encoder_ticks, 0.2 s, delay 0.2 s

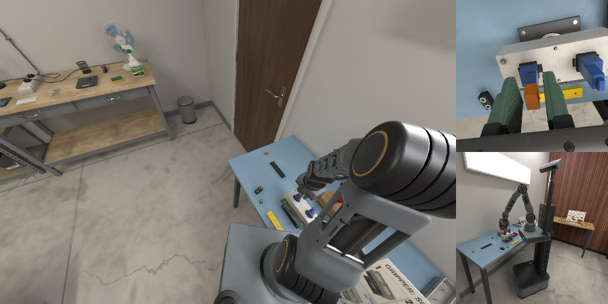R joints 18 12 140 -12 22 49, 350 -108 988, 7 -10 -99, -83 -56 0, 26. Torso joints 594. Base. Camera 16 178 1617, 63 10 -77, 16 -99 0
2251,2189,3641,1916,2301,2601,26,594,0,0,2048

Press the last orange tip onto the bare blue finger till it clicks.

2208,2161,3574,1949,2403,2607,31,594,0,0,2048
